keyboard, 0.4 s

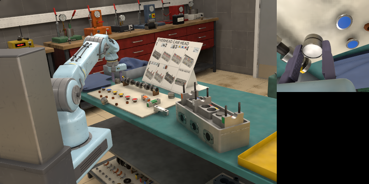R -184 459 1640, 0 100 0, -94 0 -34, 34. Base. Camera 535, -3 32 95, 100 9 0

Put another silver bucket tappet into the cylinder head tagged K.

> d38 r37 s53 x34
